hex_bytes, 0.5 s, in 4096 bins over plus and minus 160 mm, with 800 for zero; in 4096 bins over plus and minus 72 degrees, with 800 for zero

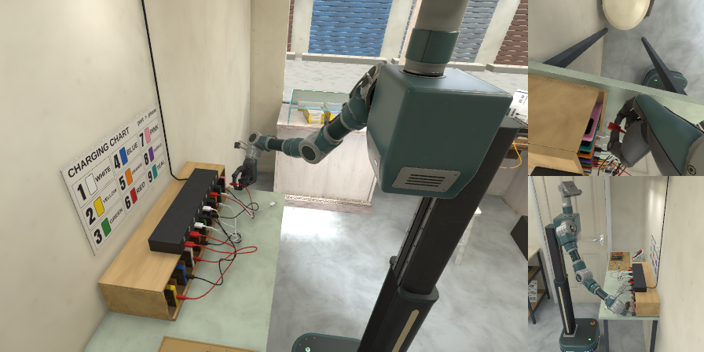R -102 676 983, -53 11 -84, 19 98 1, 2, tips 18 34 106, 19 57 108, 6 45 65, -10 42 57, -21 41 52. Base. Camera 731, 2 54 84, 100 -3 0

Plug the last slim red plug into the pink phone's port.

8037FE7FA800800800FFF800800800800800800800800800800800800800800800800800800
